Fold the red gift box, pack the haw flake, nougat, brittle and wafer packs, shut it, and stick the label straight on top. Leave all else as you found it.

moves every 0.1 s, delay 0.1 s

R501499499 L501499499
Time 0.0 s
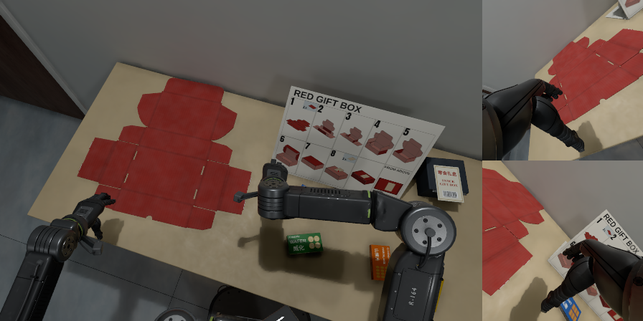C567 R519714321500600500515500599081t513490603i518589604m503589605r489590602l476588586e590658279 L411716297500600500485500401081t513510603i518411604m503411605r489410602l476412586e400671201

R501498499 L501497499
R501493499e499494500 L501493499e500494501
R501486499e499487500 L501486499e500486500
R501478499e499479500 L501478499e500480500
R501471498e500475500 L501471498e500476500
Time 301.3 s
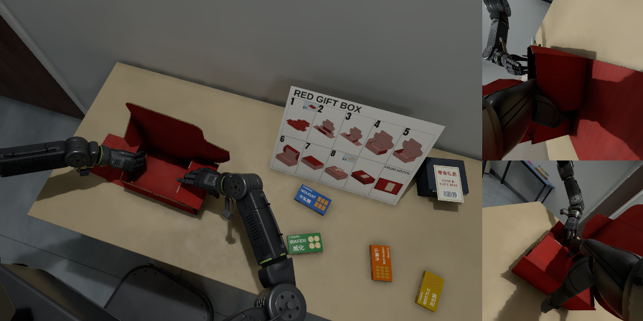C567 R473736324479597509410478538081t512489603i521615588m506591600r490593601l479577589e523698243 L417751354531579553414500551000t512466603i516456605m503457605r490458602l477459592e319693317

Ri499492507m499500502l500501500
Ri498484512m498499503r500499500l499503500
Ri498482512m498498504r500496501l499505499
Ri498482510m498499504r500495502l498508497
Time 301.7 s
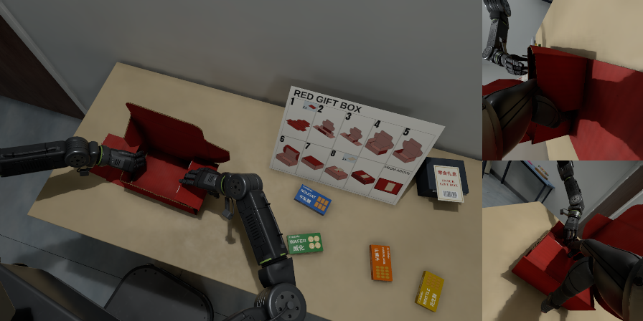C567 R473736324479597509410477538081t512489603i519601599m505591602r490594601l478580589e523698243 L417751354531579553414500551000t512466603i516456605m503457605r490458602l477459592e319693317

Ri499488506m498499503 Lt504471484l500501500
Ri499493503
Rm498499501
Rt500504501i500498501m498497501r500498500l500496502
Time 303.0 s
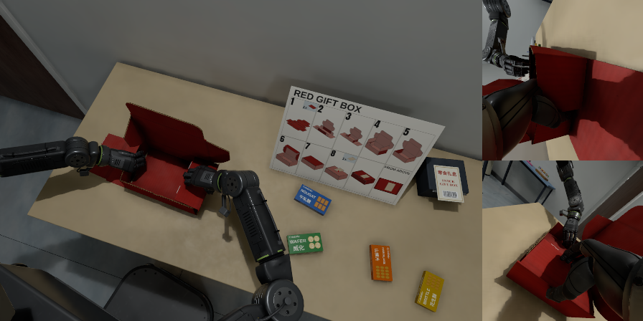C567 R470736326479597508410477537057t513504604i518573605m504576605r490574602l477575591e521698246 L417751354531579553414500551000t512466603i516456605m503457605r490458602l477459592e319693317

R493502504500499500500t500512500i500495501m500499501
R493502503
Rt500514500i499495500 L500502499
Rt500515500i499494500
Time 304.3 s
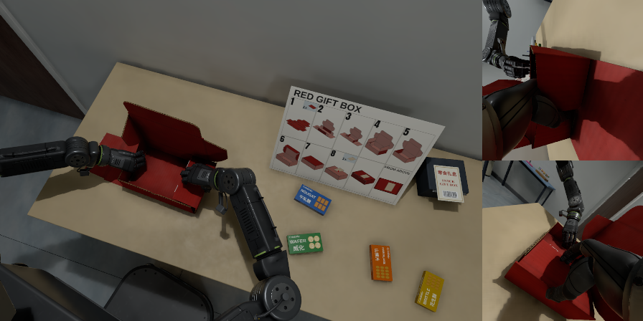C567 R468736327478597508410477536056t513505605i518572606m504575605r490569602l477571591e520699247 L417751354531579553414500551000t512465603i517455605m503457604r490459602l477460592e319693317

R498499500500500499500t500508500i500497500m499500500 L501499499t503472484i500521489m501508496r500502499
R499498499t500507500 L501498499
Rt500506500i500498500m500501500
Ri500497500m500499500r500498500l500498500
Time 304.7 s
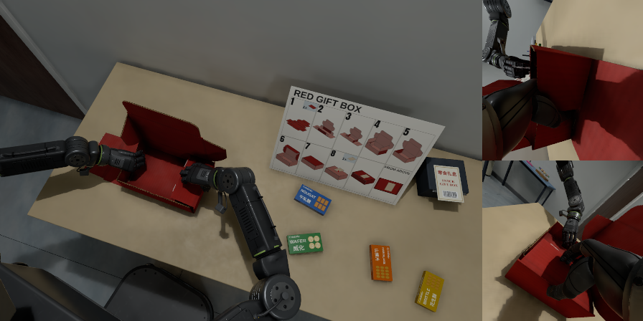C567 R467735327479597508410477536050t513510605i518571606m503575605r490569602l477571591e520698247 L417751354531579553414500551000t513465603i516455605m502458605r490460602l477460592e319693317

hold
Rt500501500i500498500l500498500
Rr500498500 Lt502473484m502509495
Rl500499500
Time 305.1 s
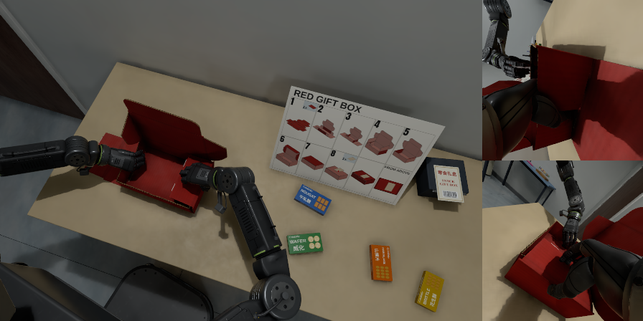C567 R467735327479597508409478536050t513510605i518570606m503575605r490567602l477569592e520698247 L417750354531579553414500551000t513465603i516455605m503457605r490460602l477460592e319693317

hold
Rt500500499 Lm500505497
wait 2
R500501500
R498502501500499499500t500497501i500503500r500507500l500506500
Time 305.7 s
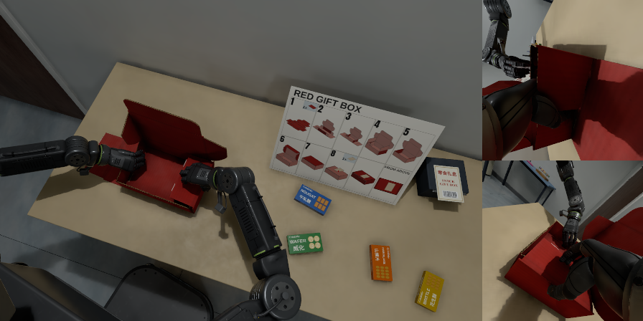C567 R467735327479597508409478536050t513510604i518570606m503575605r490566602l476569591e520698247 L417750354531579553414500551000t513465603i516455606m505457605r490460602l477460592e319693317

R497503502l500507500e497496506
R496504502499499497500e496496508
R497504502499499497500t500498500m500499500l501500500e496496508
R500499499500500500500m500499500l501500500 L500499499t501473485
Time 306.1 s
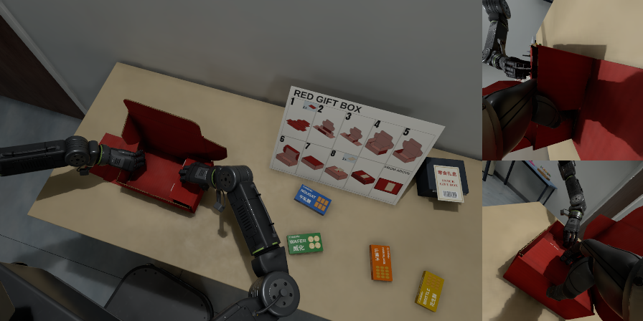C567 R466737328481598507409480535054t513506605i518573606m503574605r490573602l477575592e519697249 L417750354531579553414500551000t513465603i516455606m505457605r490460602l477460592e319692317

Rm500498500
Rl500501500
hold
hold
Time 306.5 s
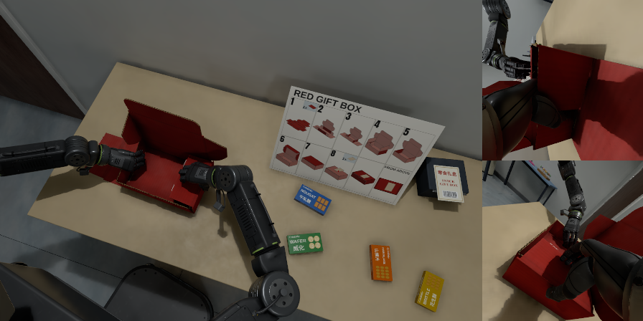C567 R467736328480598507409479535055t513506605i518573606m503573605r490573602l477576592e520697249 L417750354531579553414500551000t513465603i516455606m505457605r490460602l477460592e319692317

Rm501498501r500499500l500499500
R500501499i500501500m501500500r500496500l500496500
R500503500500499498500t500505500i500498500m500499500
R500505501499499497500t500510500i500495500m500498500
R499506501499499495500t500512499i500494500m500497500
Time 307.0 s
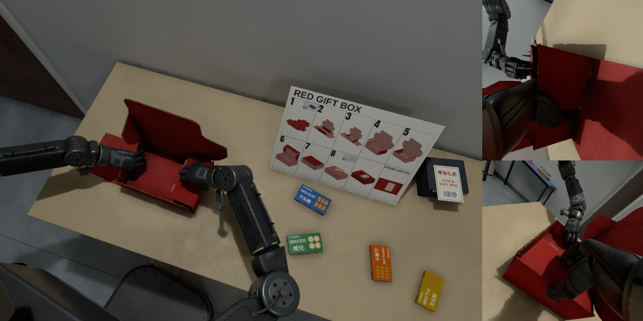C567 R466736328481598507409480535052t513507605i518572606m504572605r490570602l477572592e519697249 L417750354531579553414500551000t513465603i516455606m505457605r490460602l477460592e319692317

R499506501498500495500t500510499m500496500r500498500l500498500
R499506500498500495500t500509498i500494499m500493499r500494500l500494500
R498507500498500495500t500506499r500493500l500493500
R498508499498500494500t500503500i500497500m500495500
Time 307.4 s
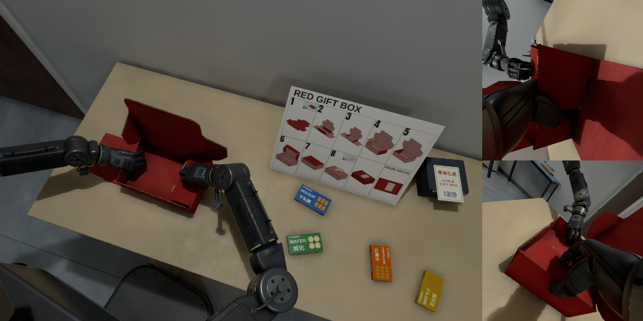C567 R467738329486599505408485535041t513514604i518566605m504569605r490566602l477568592e518696251 L417750354531579553414500551000t513465603i516455606m505457605r490460602l477460592e319692317

R498508499498500494500t500501500i500500501m500498500 Lt500474485m499506497
R498508499498500495500t499500500i500501500
R498508499498500495500t500499500i500502500m500501500
R498508499498500495500 Lt500474486i500522488m501508496
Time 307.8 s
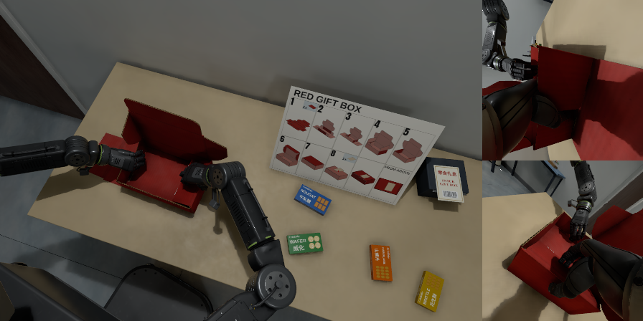C567 R466741329493600503407492535041t513512604i518566605m504566605r490562602l477564592e517695253 L417750354531579553414500551000t512465603i516455606m503457605r490459602l477460592e319692317

R499508499498500495500
R499508499498500496500i500501500
R500507499499500496500t500501500 Lm500506497
R500505499499500497500
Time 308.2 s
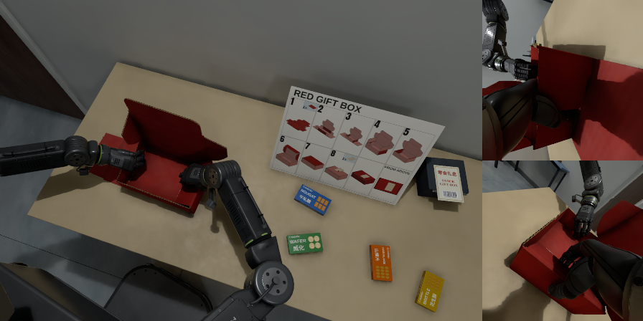C567 R466743329498600501406498535043t513511604i518567605m504567605r490563602l477564592e516695254 L417750354531579553414500551000t512466603i517455605m505457605r490460602l477460592e319692317

hold
Rt500500501
hold
hold
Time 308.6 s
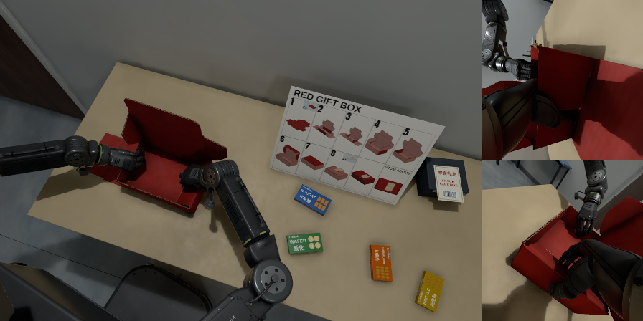C567 R466744329500600500406500535044t513510605i518568605m504567605r490563602l477564592e516695255 L417750354531579553414500551000t512465603i517455605m505457605r490459602l477460592e319692317

Rt500501500
R501501499t500503499i500499500
R503503498t500508499i500497500m500498500
R505506498
R507507497t500508499i500496500m500497500l500499500
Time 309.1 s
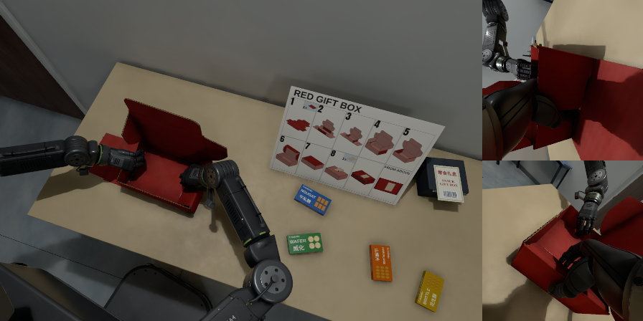C567 R466745329500600500406500535040t513514604i518566605m504566605r490563602l477564592e516695254 L417750354531579553414500551000t512465603i517455605m505457605r490460602l477460592e319692317

R507508497t500507499i500495499m500496500r500498500l500497500
R507508497i500495499m500496500
R508508497t500504500i500495500r500497499l500497500
R508508496t500504500m500497500r500497499l500498500
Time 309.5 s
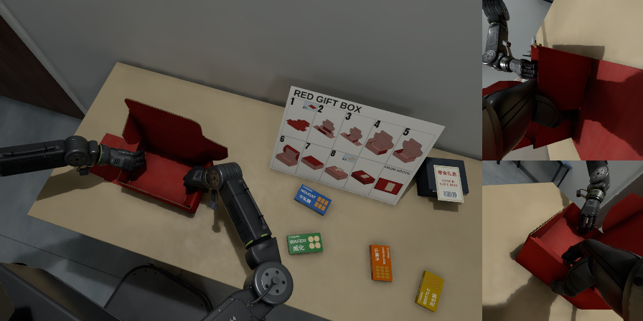C567 R469747328500600500406500535031t513519604i518562605m504563605r490561602l477561592e517697253 L417750354531579553414500551000t512466603i517455605m505457605r490459602l477460592e319692317

R507507496t500504500i500497500m500497500l500497500
R505505497t500506499i500496499m500497500r500500501l500497500
Rt501507499i500495499m500496500l500497500
Rt501507498i500494499r500499500
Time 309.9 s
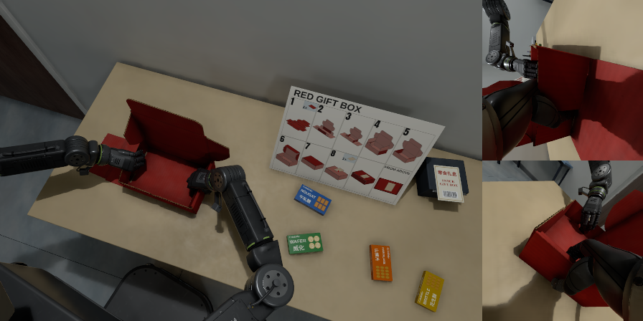C567 R470749327500600500406500535025t513523604i518560605m504560605r490561602l477558592e517697252 L417750354531579553414500551000t512466603i517456605m505457605r489459602l477460592e319692317

R501500499m500496499l500498500
Rt500507498m500496499 Ll501501499
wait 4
Rt501510498i499493499m500495499
R502501498t502516495i499490498m500493498r500498500
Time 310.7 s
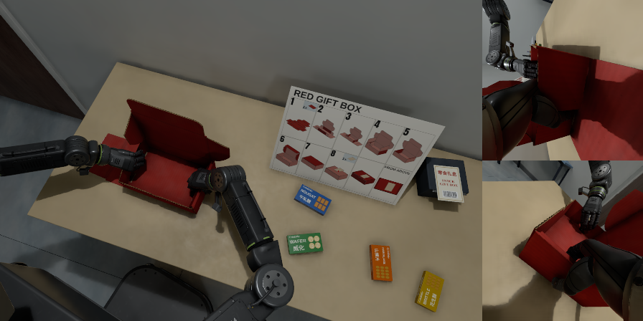C567 R470749327500600500406500535023t513523603i518559605m504560605r490560602l477556592e517697252 L417750354531579553414500551000t512466603i517456605m505457605r489459602l477460592e319692317

R503501498t502517495i499489498
R503501498t502519494i500488497m500492498l500499500
Rt502519493i500487497m500492498r500497500
Rt502520493i500486497m500491498l500498500
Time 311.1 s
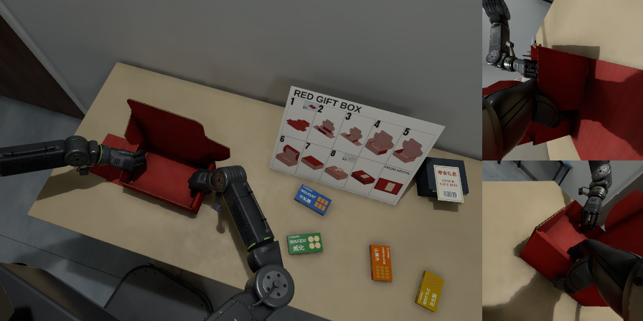C567 R471749327500600500406500535021t513525603i518558605m503559605r490559602l476556592e517697252 L417750354531579553414500551000t512466603i517456605m505457605r489459602l477459592e319692317

Rt502521492i499486496r500497499
Rt502523491i499485496r500496499
hold
Rt503525489m501491497l501498500
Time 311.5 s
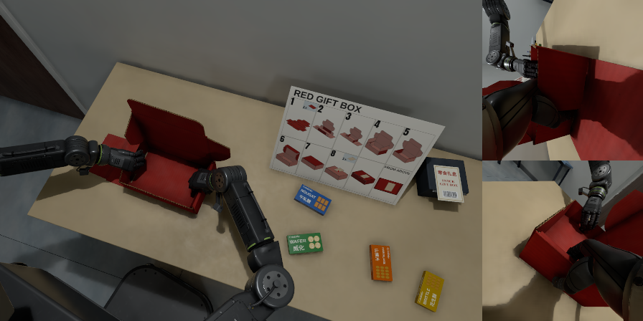C567 R471749327500600500406500535020t513525604i518558605m503558605r490558602l476555592e517697252 L417750354531579553414500551000t512466603i517456605m505457605r489458602l477459592e319692317

Rt503526489i499484495m501490497
Rt503527488
hold
Rt503529486i500483494m500490496r500496499l500499500
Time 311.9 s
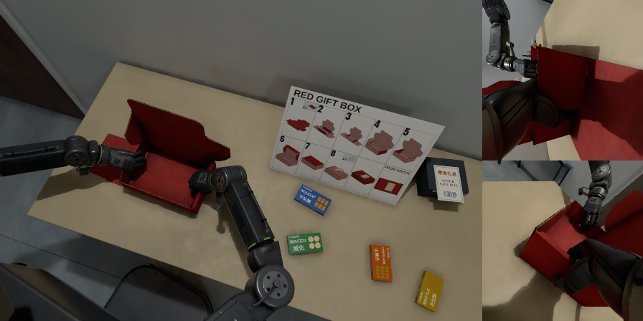C567 R471749327500600500406500535020t513525604i517557605m504558605r490558602l477554592e517697252 L417750354531579553414500551000t512466603i517456605m505457605r489458602l477459592e319692317

Lt501473485m499507496r501503499l502502499
hold
hold
hold
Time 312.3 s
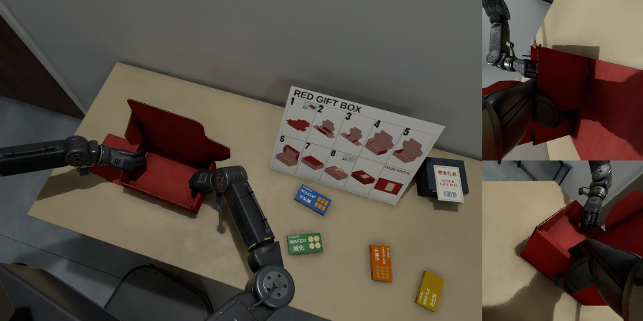C567 R471749327500600500406500535016t513527603i518555604m504556604r489556602l477554592e517697252 L417750354531579552414500551000t512466603i517456605m503457605r490459602l477460592e319692317

Lm501508495l501501500
hold
Rt503527488i499484495m500491498r500497500l500497499
hold
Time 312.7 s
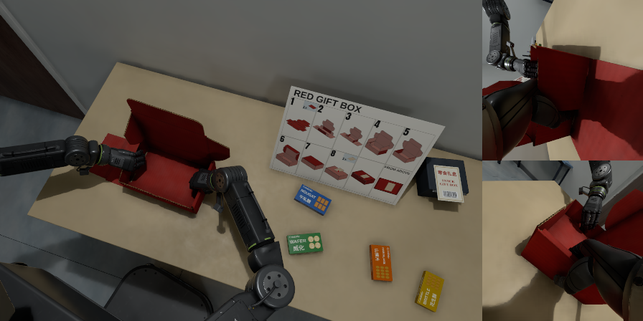C567 R471749327500600500406500535013t513529602i517554604m504554604r489555601l477553592e517697252 L417750354531579552414500551000t512466603i517456605m502458605r490459602l477460592e319692317

hold
Rt504527487i500484495m500491497r501497499l500498500
Rt503523489i500486495m500492498r500497499
hold
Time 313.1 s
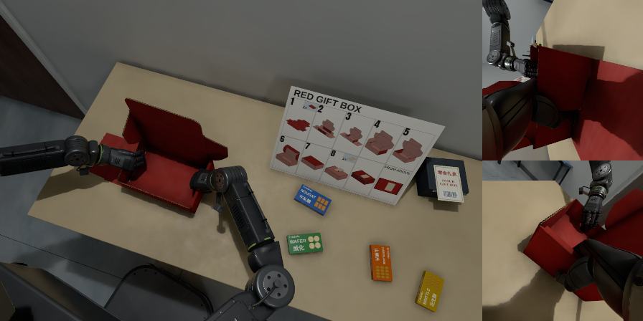C567 R471750327500600500406500535004t513534602i517550604m503551604r490552601l476551592e517697252 L417750354531579553414500551000t512466603i517456605m502458604r490460602l478460592e319692317

Rt503523488i500484494m501491497r500498500l501498500
Rt503525487m501491496
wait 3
Rr500498499l500498499
R500502499
R500505499
R500507499
R501508499
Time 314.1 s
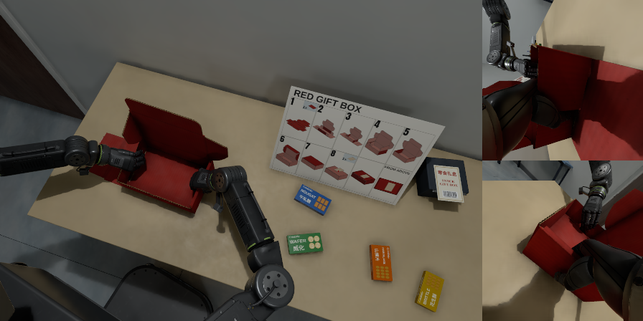C567 R471750327500600500406500535003t513533602i519549604m504550604r490551601l477550591e517698252 L417750354531579553414500551000t512466603i517456605m502458604r490460602l478460592e319692317

R501508499
hold
R501509498
hold
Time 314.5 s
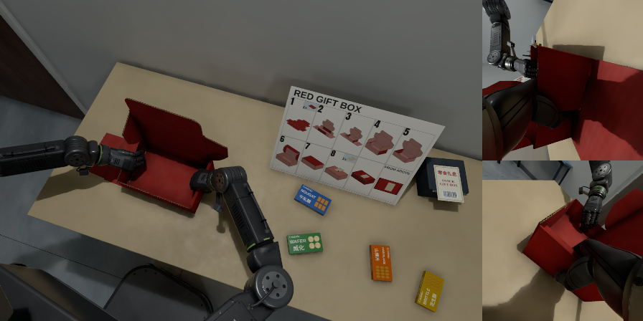C567 R471750327500600501406500535003t513533602i519549604m504550604r490551601l477550591e517698252 L417750354531579553414500551000t512466603i517456605m502458604r490460602l478460592e320692317

Rt504526485m500492497l500499500
hold
hold
R500509499
hold
hold
R501509498
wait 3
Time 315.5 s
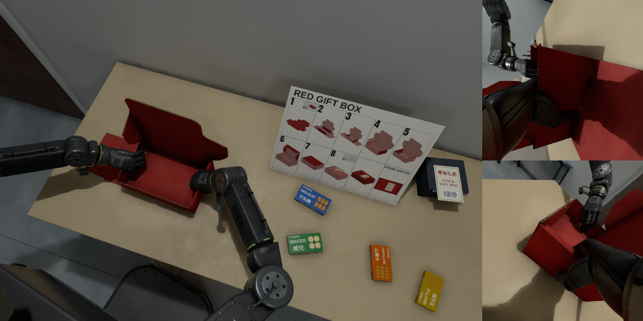C567 R471750327500600501406499535003t514533602i519549604m504550604r490551601l477550591e517698252 L417750354531579553414500551000t512466603i517456605m502458604r490460602l478460592e320692317

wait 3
Lt500482492i500514494m501505498r500501499
Lt500497499i500502499m500501500r500501500
Lt500501500i501499500m500499500r500499500l500499500
Lt500502500i502499500m500499499r500498500l499498500
Lt500502500i501498500m500498500r500497500l500497500
Lt500502500i500498500m500497500r500497500l500497500
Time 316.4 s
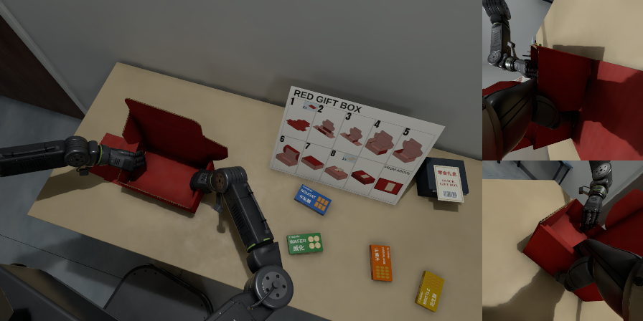C567 R471750327500600501406499535003t514534602i519549604m504550604r490551601l477550591e517698252 L417750354531579553414500551002t512469604i516453605m502456605r490458602l477459592e320692317

Lt500507500i500493500m500491500r500493500l500491500
Lt500512500i500488500m500486500r500484501l500485501
Lt501516501i501484500m501483501r500481500l500478500
Lt501518501i501482500m501482501r500479500l499480501
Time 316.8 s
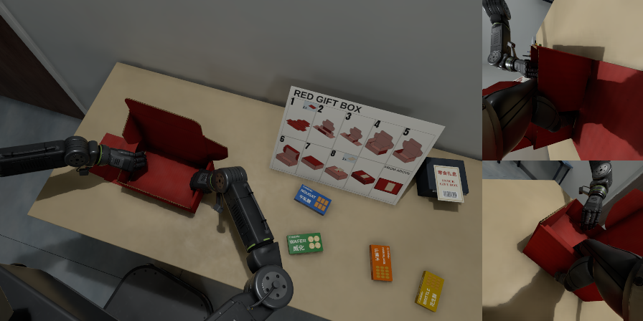C567 R471750327500600501406499535003t514534602i519549604m504550604r490551601l477550591e517698252 L417750354531579553414500551020t512477604i517445605m502445605r490447603l477447592e320692317

Lt500518501i501482500m501485501r500481499l500480499
Lt500512500i500488500m500487500r500488500
Lr500493500l501493498
Ll500497499
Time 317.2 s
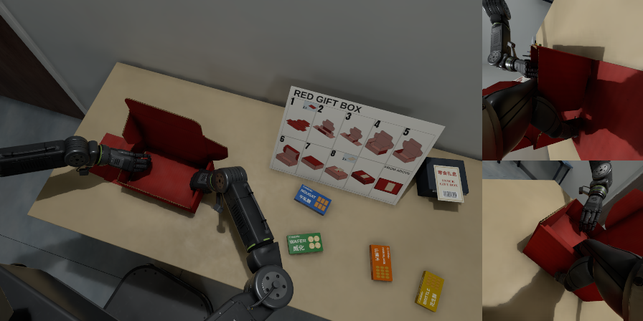C567 R471750327500600501406499535003t514534602i519549604m504550604r490551601l477550591e517698252 L417750354531579553414500551058t512496605i518425606m503427606r490426602l477424592e320692317

L501499499
L502497499500499500500
L505494498
L508490496500498501500
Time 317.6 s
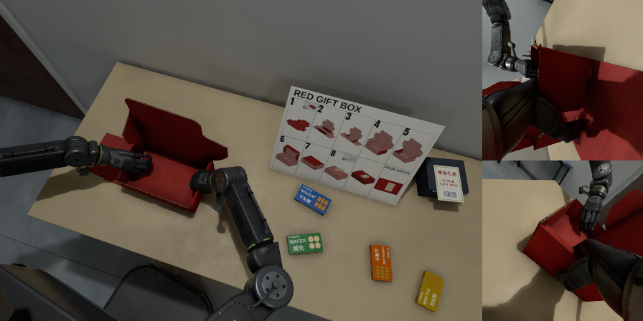C567 R471750327500600501406499535003t514534602i519549604m504550604r490551601l477550591e517698252 L417750354531579553414500550060t513497605i517424606m503424606r490424602l477423591e320692317

L511489495500498501500
L514489494500497500500
L515491494500497500500
L516493494500497500500
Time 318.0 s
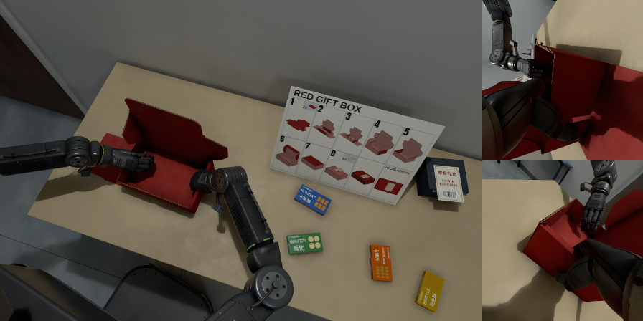C567 R471750327500600501406499535003t514534602i519549604m504550604r490551601l477550591e517698252 L421746353529579554412500548061t513497605i517424606m503424606r490424602l477422591e321693318

L517494495500497500500
L518495496
L518495496500498500500
L518496497
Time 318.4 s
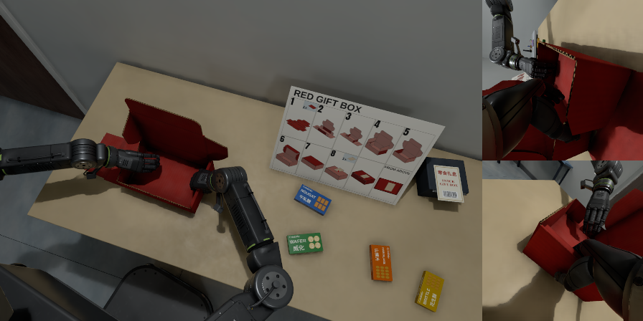C567 R471750327500600501406499535003t514534602i519549604m504550604r490551601l477550591e517698252 L426744351527579554411500545061t513498605i517424606m503424606r490424602l477422591e325695320

L518497499
L518499501t500499500
L519500502
L518500504
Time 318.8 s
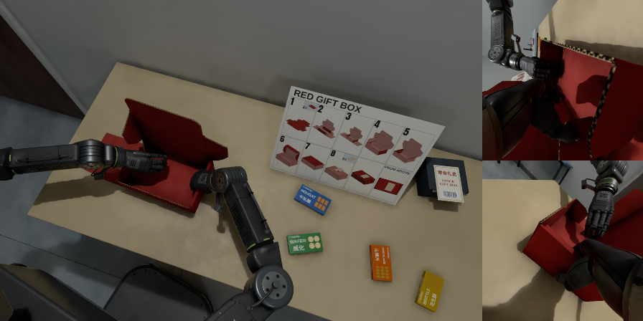C567 R471750327500600501406499535003t514534602i519549604m504550604r490551601l477550591e517698252 L432743351527579555410500544061t513498605i517424606m503424606r490424602l477422591e330698322

L517500505t500498499
L515500506
L512501506
L509501505
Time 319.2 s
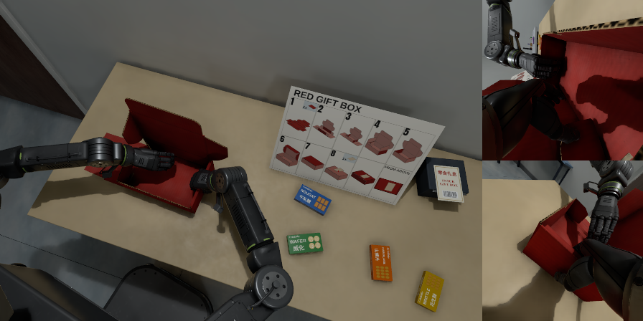C567 R471750327500600501406499535003t514534602i519549604m504550604r490551601l477550591e517698252 L438744353527579554410500544060t513497604i517424606m503424606r490424602l477422591e335699324

L506500503t499499500
L504500502
hold
Lt499499501
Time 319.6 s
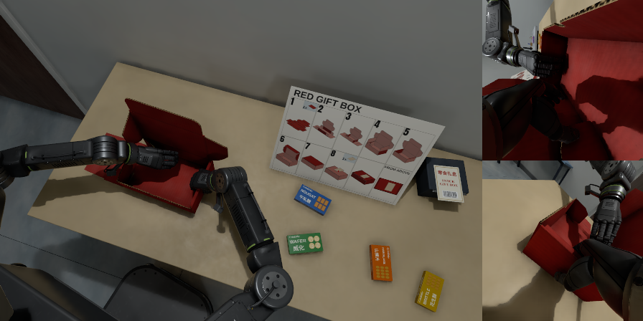C567 R471750327500600501406499535003t514534602i519549604m504550604r490551601l477550591e517698252 L440744354527579555410500544060t513497604i517424606m503424606r490424602l477422591e337700325

hold
Lt498499501
hold
Lt499500500
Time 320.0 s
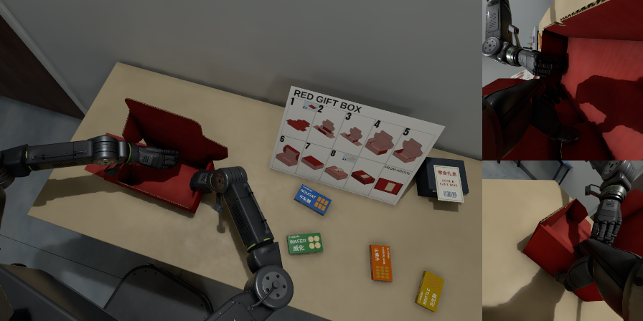C567 R471750327500600501406499535003t514534602i519549604m504550604r490551601l477550591e517698252 L440744354527579555410500544059t513496605i517424606m503424606r490424602l477422591e337700325

Lt499503500i500497500m500497500r500497500l500498499
L497494497t499510500i500492500m500492500r500491500l500494497
L493487493t499517498i500490500m500487500r500489500l500491496
L485477487t500516496
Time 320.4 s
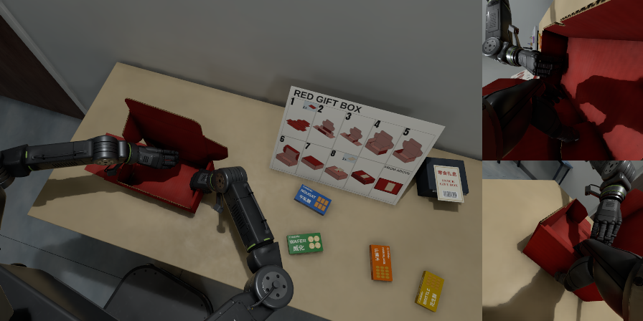C567 R471750327500600501406499535003t514534602i519549604m504550604r490551601l477550591e517698252 L439743354527579555410500544071t512502605i517419606m503419606r490419603l477421590e335699325

L477471483499499500500t500512495i500494498r500493500l499493496
L469469482497498501500
L462472482496497502500t500499500i500497499
L458477484494496503500t500495503
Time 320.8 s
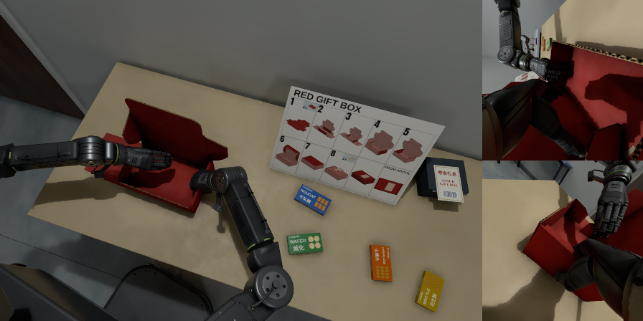C567 R471750327500600501406499535003t514534602i519549604m504550604r490551601l477550591e517698252 L431733348526580554410500543081t512516600i517412604m503411606r490410602l477415587e326692322

L455480486493496504500
L453485493491495505500
L451490501489495505500
L450496510487494506500
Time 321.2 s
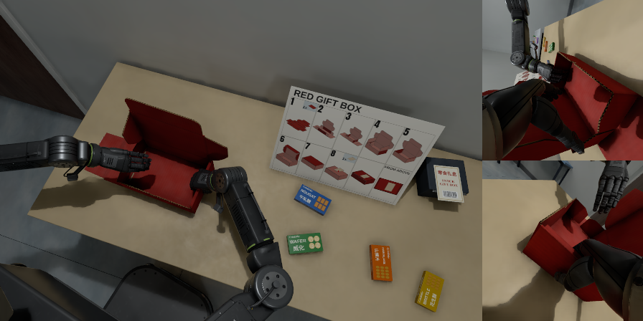C567 R471750327500600501406499535003t514534602i519549604m504550604r490551601l477550591e517698252 L415727344520585549408499538081t512511603i517411604m503411606r490409603l477415587e313683314

L451500515485494507500
L451502518485494507500
L451502519484494507500
L451504519485494507500
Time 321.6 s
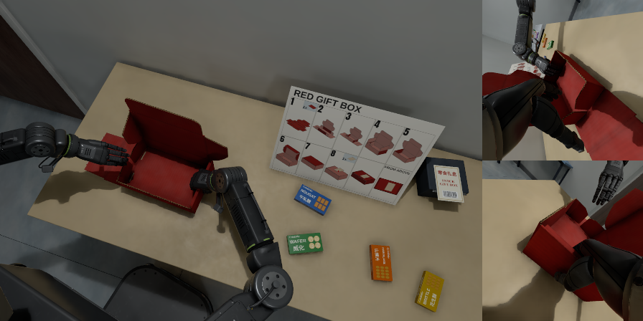C567 R471750327500600501406499535003t514534602i519549604m504550604r490551601l477550591e517698252 L398727348511593535405499532081t512511603i517411604m503411606r490409603l477415587e307677308

L452507519486494507500
L455514518488495506500
L457520518489495505500
L459525516491495504500
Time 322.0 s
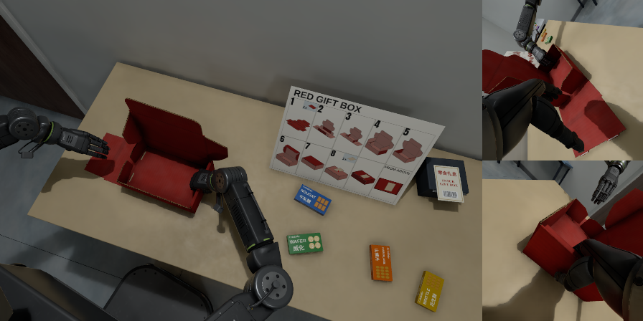C567 R471750327500600501406499535003t514534602i519549604m504550604r490551601l477550591e517698252 L381730354502598520404497527081t512511603i517411604m503411606r490409603l477414587e305675306

L459528515492496503500
R500509498 L459529515492496503500
L460529515492496503500
L463527515493496503500
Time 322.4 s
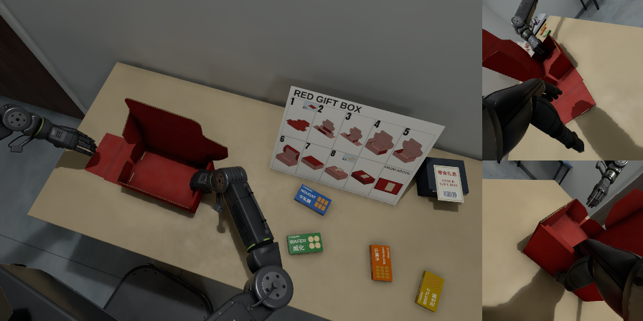C567 R471750327500600501406499535003t514533602i519549604m504550604r490551601l477550591e517698252 L367740359498600509403496522081t512511603i517411604m503411606r490409603l477414587e305676306

L467524512494497503500
L474518510496498503500
L480514507497498502500
L488508504
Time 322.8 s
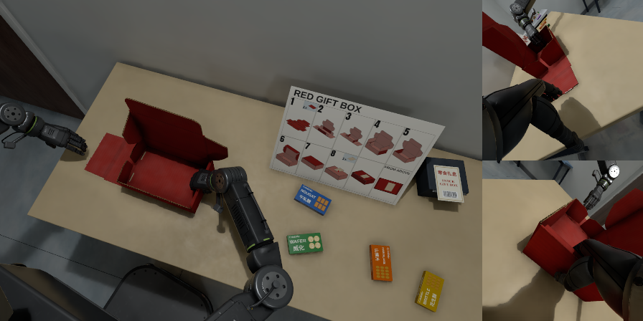C567 R471750327500600501406500535003t514533602i519549604m504550604r490551601l477550591e517698252 L356748363496600502402495519081t512511603i517411604m503411606r490409603l477414587e306679307

L494504502499499501500
hold
hold
hold
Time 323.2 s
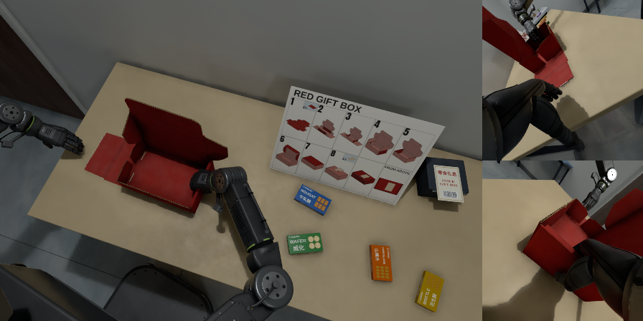C567 R471750327500600501406500535003t514533602i519549604m504550604r490551601l477550591e517698252 L354750364495600501402495518081t512511603i517411604m503411606r490409603l477414587e306679307

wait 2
Lt500502499i500497499m501498499
Lt501508496i500490495m501493496r500497498l500496498
Lt500515491i500483489m500487492r500494496l499491494
Lt499517488i500484488m500486490r500485490l499488491
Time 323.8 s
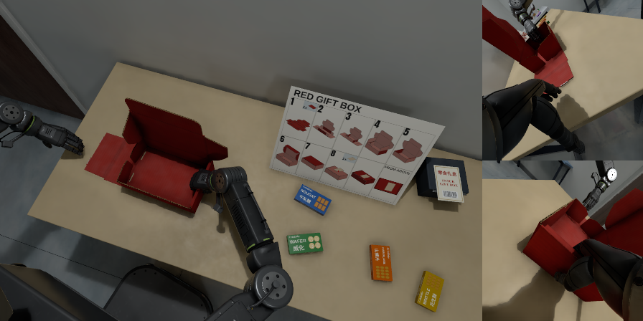C567 R471750327500600501406500535003t514533602i519549604m504550604r490551601l477550591e517698252 L354749364495600501402495518081t513518600i517403601m504405602r490407601l476411585e306679307

Lt500513489i500487489m500486490r500483488l498484486
Lt501507493i500495494m500490492
Lt503503497i500497496r500493494l499493492
Lt502501499r500497497l499497496
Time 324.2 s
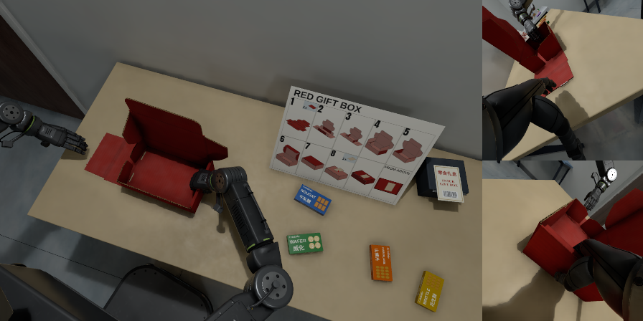C567 R471750327500600501406500535003t514533602i519549604m504550604r490551601l477550591e517698252 L354749364495600501402495518081t513531590i517391591m503390591r490390589l475397573e306679307

Ll499497496
L501500500t498500499l499497497
R501509498500500501500 L501502500
R501509498500500502500 L502505499t499500500
